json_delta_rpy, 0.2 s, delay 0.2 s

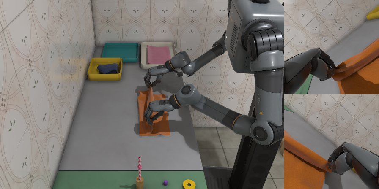R 464 -161 898, 30 3 -95, 95 12 30, 0, tips 17 44 121, 24 58 124, 6 57 123, -13 52 121. L 438 116 898, 30 4 -95, -95 -11 -30, 0, tips 17 -43 121, 24 -56 124, 6 -54 124, -13 -50 121. Base. Camera 379 1099 1734, 8 -81 -58, -99 -10 0

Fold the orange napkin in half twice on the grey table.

{"left": {"position": {"x": -0.1, "y": -0.2, "z": 0.3}}}
